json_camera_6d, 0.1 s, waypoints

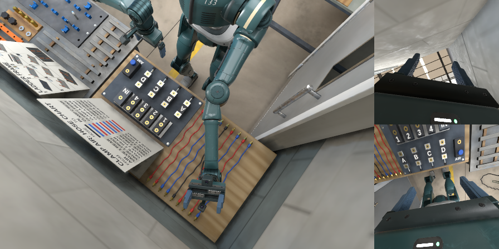R -141 -307 941, 0 19 98, -79 -60 12, 110. L 42 224 666, -22 17 -96, 98 7 -21, 80. Base. Camera 1208, 0 -19 -98
{"right": {"position": [-0.141, -0.307, 0.941], "rotation": [-0.615, 0.774, -0.151, -0.788, -0.603, 0.123], "gripper": 0.110}, "left": {"position": [0.042, 0.224, 0.666], "rotation": [-0.029, 0.982, 0.185, 0.975, 0.068, -0.210], "gripper": 0.080}, "base": [0.000, 0.000, 0.000]}

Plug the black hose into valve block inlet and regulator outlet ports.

{"right": {"position": [-0.141, -0.307, 0.941], "rotation": [-0.615, 0.774, -0.151, -0.788, -0.603, 0.123], "gripper": 0.110}, "left": {"position": [0.036, 0.204, 0.667], "rotation": [0.032, 0.999, 0.019, 0.901, -0.020, -0.434], "gripper": 0.080}, "base": [0.000, 0.000, 0.000]}
